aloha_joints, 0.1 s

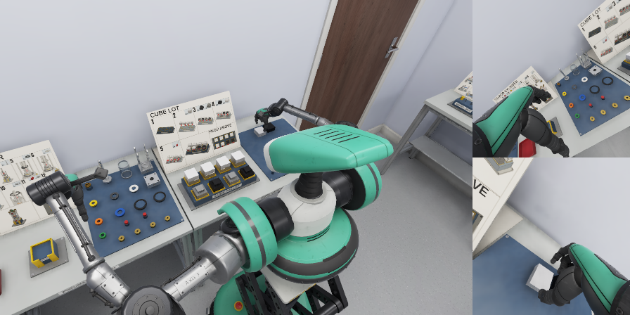R joints 82 48 -79 69 65 -50 26, 681 -317 57, 1 0 -100, 100 2 1, 39, tips 15 9 124, 15 84 125, 7 44 74, -10 40 66, -22 39 60. L joints 68 115 -41 96 112 -73 -11, 369 565 332, -1 0 -100, -100 1 1, 96, tips 15 12 123, 21 -106 124, 4 -106 125, -13 -107 122, -28 -104 102. Torso joints 229. Base. Camera -225 442 1017, 57 -39 -72, -51 -86 6
[1.188, 2.009, -0.717, 1.679, 1.959, -1.278, -0.196, 1.00, 0.015, 0.012, 0.123, 0.021, -0.106, 0.124, 0.004, -0.106, 0.125, -0.013, -0.107, 0.122, -0.028, -0.104, 0.102, 1.429, 0.845, -1.382, 1.213, 1.136, -0.876, 0.446, 0.41, 0.015, 0.009, 0.124, 0.015, 0.084, 0.125, 0.007, 0.044, 0.074, -0.010, 0.040, 0.066, -0.022, 0.039, 0.060, 0.229, 0.000, 0.000, 0.000]

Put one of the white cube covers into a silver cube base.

[1.187, 2.008, -0.716, 1.679, 1.958, -1.279, -0.195, 1.00, 0.015, 0.012, 0.123, 0.021, -0.106, 0.124, 0.004, -0.106, 0.125, -0.013, -0.107, 0.122, -0.028, -0.104, 0.102, 1.406, 0.841, -1.385, 1.208, 1.120, -0.853, 0.460, 0.41, 0.015, 0.009, 0.124, 0.015, 0.083, 0.125, 0.007, 0.044, 0.074, -0.010, 0.040, 0.065, -0.022, 0.039, 0.060, 0.229, 0.000, 0.000, 0.000]
